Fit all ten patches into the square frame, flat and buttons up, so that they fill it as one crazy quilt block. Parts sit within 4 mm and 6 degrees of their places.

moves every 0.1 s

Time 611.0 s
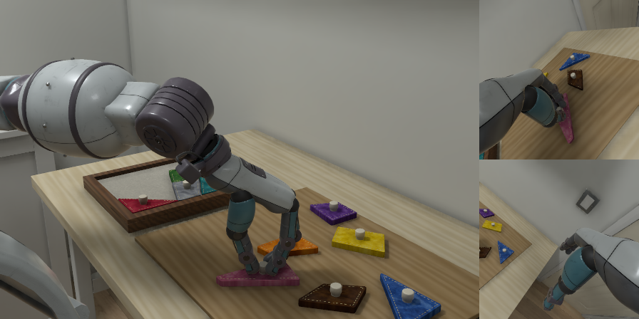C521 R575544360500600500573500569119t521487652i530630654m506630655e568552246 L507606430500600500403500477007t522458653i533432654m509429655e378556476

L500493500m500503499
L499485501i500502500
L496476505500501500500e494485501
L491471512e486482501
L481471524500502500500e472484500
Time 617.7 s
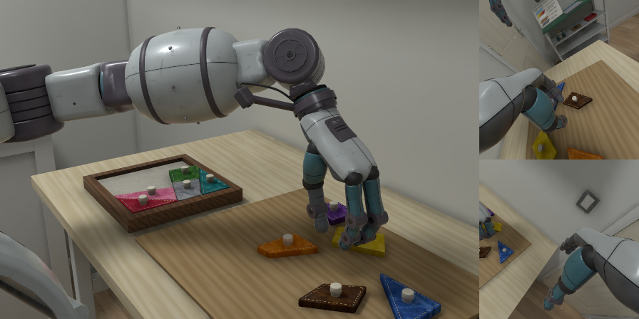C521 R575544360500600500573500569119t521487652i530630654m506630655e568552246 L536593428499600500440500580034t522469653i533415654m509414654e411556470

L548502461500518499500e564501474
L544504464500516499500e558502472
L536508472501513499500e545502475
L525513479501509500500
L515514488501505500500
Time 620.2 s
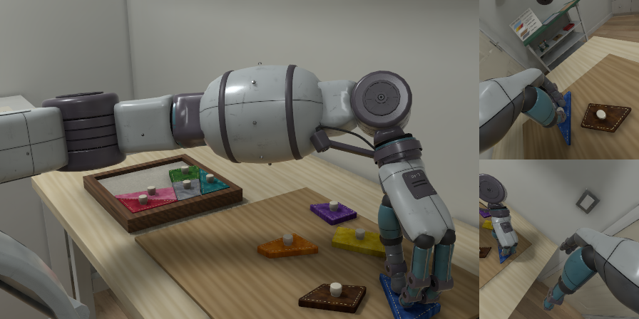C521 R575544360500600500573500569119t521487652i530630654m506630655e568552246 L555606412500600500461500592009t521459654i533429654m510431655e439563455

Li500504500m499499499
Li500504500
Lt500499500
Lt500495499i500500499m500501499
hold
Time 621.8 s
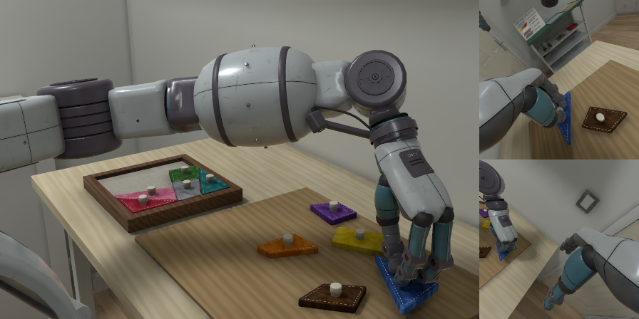C521 R576544359500600501573500569119t521487652i530630654m506630655e568552246 L554599413500600500457500590006t521458653i534433654m509430654e436558458

L463478531500475500500e442485531
L456487537500469500500t500496499m500503499e429487533
L454494538499467500500e429490528
L455499539499467500500e427490523
L455499539499467499500e428488518
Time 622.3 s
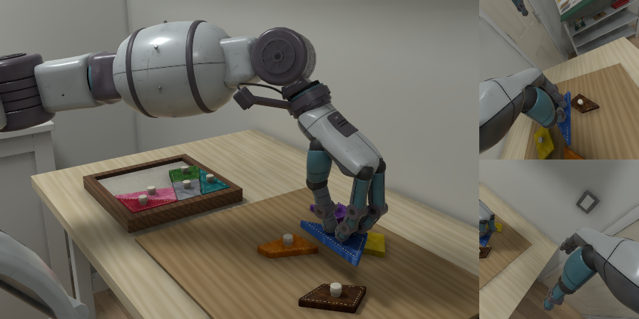C521 R575544360500600501573500569119t521487652i530630654m506630655e568552246 L535591430500600500420500561006t521458653i534433654m509430654e404551473

L453501539500467500500t501495499e430488513
L452500539500467500500e434488508
L453499539500467500500e438490504
L455500539500467500500e443492501
L455500539500467500500e449491498
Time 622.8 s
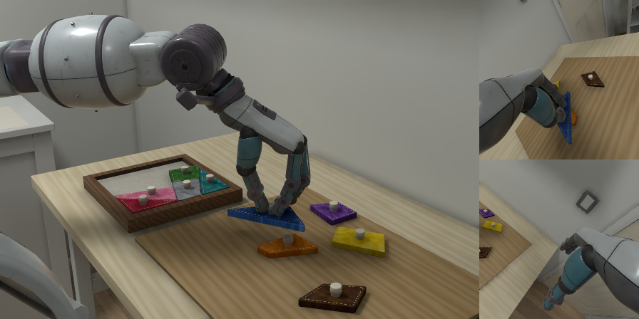C521 R575544360500600501573500569119t521487652i530630654m506630655e568552246 L509591452501600500400501501006t522458653i534433654m509430654e371546477

L455500539500467501500e453491496
L454499539500467501500
L453499539500467501500
L453501539500467501500e464497493
L454501539501467501500e468497493
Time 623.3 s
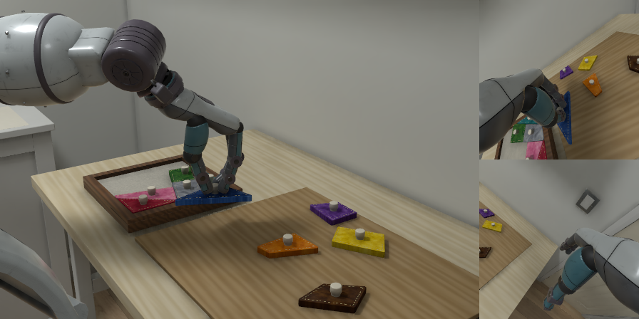C521 R575544359500600501573500569119t521487652i530630654m506630655e568552245 L486591471501600499416500446006t522458653i534433654m509430654e348544474

L455500540501467501500e472497493
L455501540500467501500e476498493
Re500499500 L456500540500466501500
L455500539500466502500
L455499539501467502500
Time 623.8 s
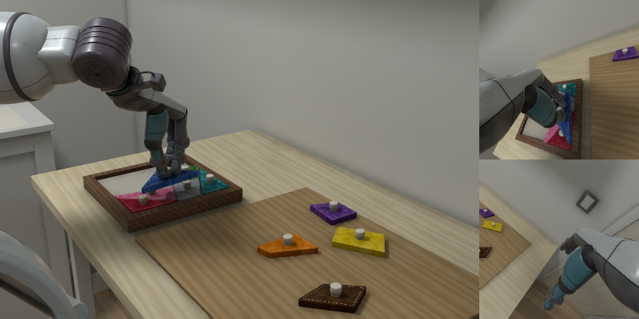C521 R575544359500600501573500569119t521487652i530630654m506630655e568552245 L465591490502600499455500411006t522458653i534433654m509430654e335543470

L456498540501467502500t499496499e488496496
L457499537500468502500
L459500533500470502500
L465504528500475501500
L471508524500480501500
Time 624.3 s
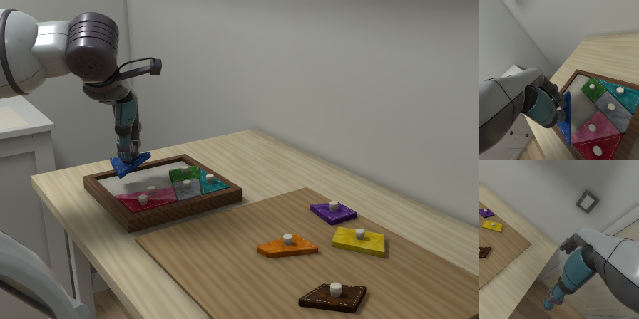C521 R575544360500600501573500569119t521487652i530630654m506630655e568552246 L443590508501600500508500400006t522458653i534433654m509430654e329544468

L481511517500487502500
L489512510500492502500e503501501
L497510504e503498501
L499505501t500497500e500499500
Li499500500
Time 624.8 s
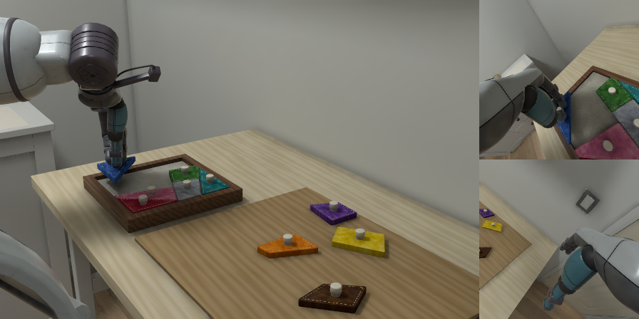C521 R575544360500600500573500569119t521487652i530630654m506630655e568552246 L436595514500600500525500403006t522458653i534433654m509430654e329544468

hold
Lt500497499
L501501500
hold
hold
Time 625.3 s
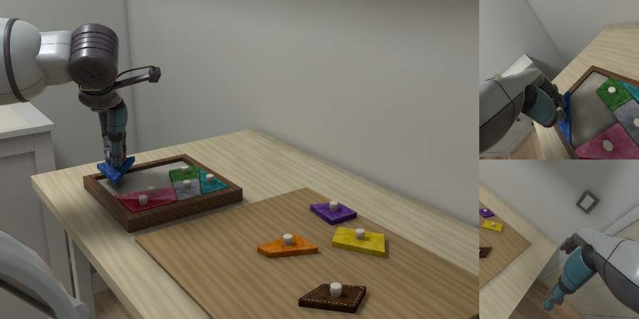C521 R575544360500600500573500569119t521487652i530630654m506630655e568552246 L436596514500600500525500403006t522458653i533433655m509430654e329545468

L499505501500499500500
L499511501500498500500
L499515501
L499513501
L498509501
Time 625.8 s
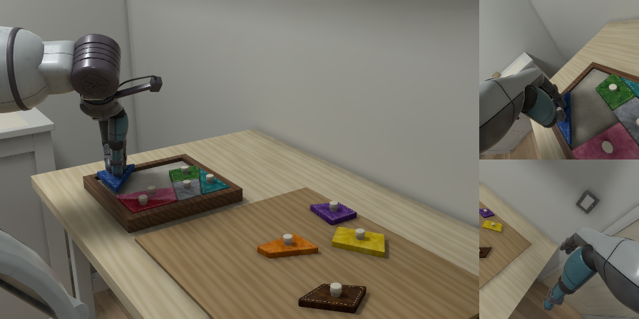C521 R575544360500600500573500569119t521487652i530630654m506630655e568552246 L436600515500600500527500404006t522458653i533433655m509430654e329546468

L497505501
L496503501
L495502501
L496503501
L498504501
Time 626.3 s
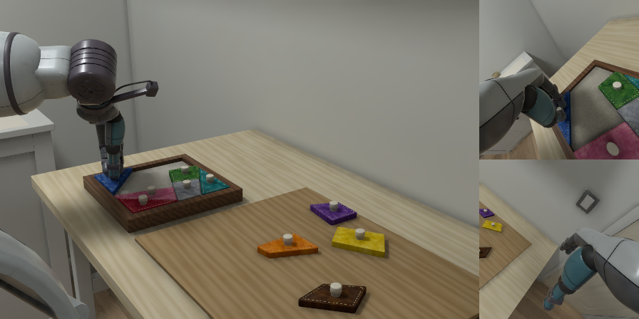C521 R575544360500600501573500569119t521487652i530630654m506630655e568552246 L434602515500600500527500404006t522458653i533433654m509430654e327547468

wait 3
Lt500498500m500501500
Lt500499500m500500501
L500500501t500501500i500499500m500499500
hold
L500500500t500501499i500498500m500498499
L500499500t500501500i500498500m500498500
L500493499t500505500i500494500m500494500
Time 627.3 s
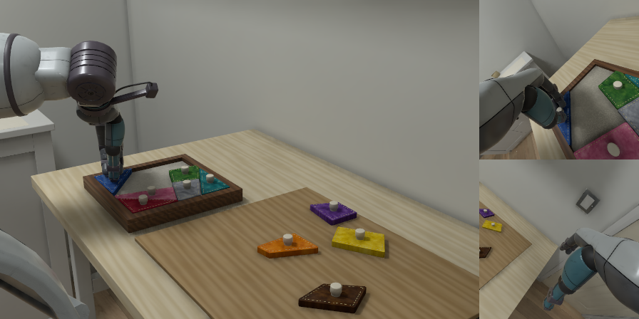C521 R575544360500600500573500569119t521487652i530630654m506630655e568552246 L434603516500600500527500404011t522461653i533431654m509429654e327548468

L501486499t500507500i500489500m500491500
L507479494t500509500i500486500m500488500e505490502
L515476488500502500500i501489500m500491500
L529481478500504500500t500503499
L540489470500505500500t500500499m500498500
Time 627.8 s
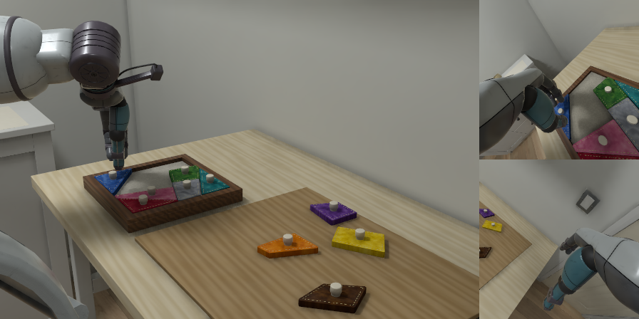C521 R575544360500600500573500569119t521487652i530630654m506630655e568552246 L438594512500600500525500403033t521470653i533417654m509416654e331544469

L549496465500506500500t500499500e540496513
L552499464500507501500e545495513
L552500463500507501500e547494511
Re499498498 L550501463500507500500e547496509
L550500463500507499500e548496507
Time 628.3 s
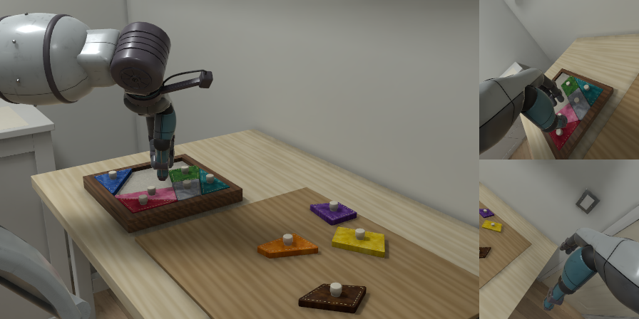C521 R576544360500600500573500569119t521487652i530630654m506630655e568551246 L465592493500600501513501401033t522469653i534416654m509415654e353542475

L550503462499507500500e551499506
L552500462499507500500e552499504
L552501461500507500500e553500502
L552500461500507499500e554499499
L551500461500507499500e553489496
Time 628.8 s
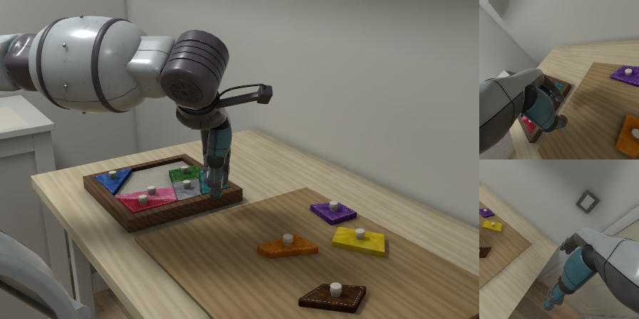C521 R575544360500600500573500569119t521487652i530630654m506630655e568553246 L491593473500600501501501400033t522469653i534416654m509415654e380541476

L550499462500507500500e551479493
L548500463500507500500e550484491
L543503467500506500500e545496491
L536508471499505499500e537504492
L526511479e526505494
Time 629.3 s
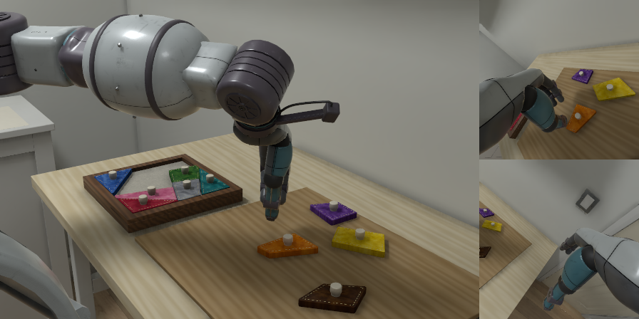C521 R575544359500600500573500569119t521487652i530630654m506630655e568552246 L513594455499600500490500400033t522469653i534416654m509415654e404536472

L518513487500502499500
L509511494
L504507498
L501503500
hold
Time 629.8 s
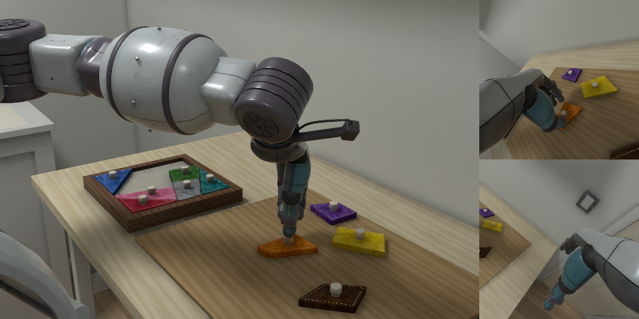C521 R575544360500600500573500569119t521487652i530630654m506630655e568552246 L518599451500600500489500401033t522469653i534416654m509415654e410539470

hold
hold
L499504500t500496500i500503500m500503500
L499508500t500495500i500504500m500504500
L500513501t500495500i500504500m500504500
L501515501t500496500i500504500m500504500
